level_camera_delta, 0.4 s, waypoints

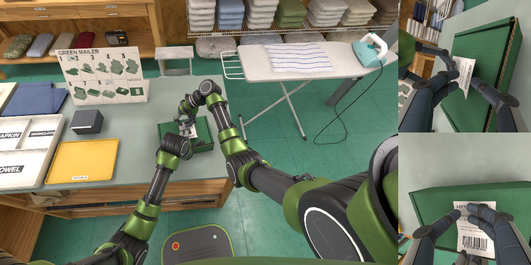R -75 753 524, -24 97 -5, 95 24 20, 10, tips 0 -15 145, 12 12 145, -12 12 145. L -50 740 439, 6 59 81, 25 77 -58, 19, tips 0 19 145, 12 -17 146, -12 -17 146. Base. Camera 850, 0 85 53, 100 0 0

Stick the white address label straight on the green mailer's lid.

R505493466499500500505t500500500i500505502m500503502 L500500501500500500501t500500500i500500500m500500500 B500500500
